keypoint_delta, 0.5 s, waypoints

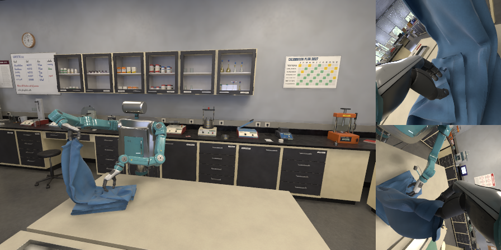R -761 339 1140, 15 90 -41, 96 -4 26, 1, tips 15 36 125, 22 52 126, 5 53 127. L -553 683 1167, -2 100 -4, 57 5 82, 37, tips 15 -21 125, 22 -73 126, 4 -73 125. Base. Camera 778, 0 18 98, 100 -1 0

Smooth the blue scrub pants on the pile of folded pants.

R500499500505501501496501499t504533485i497479490m500488493 L500508500503499505498499498t500500500i500499500m500500500 B500500500
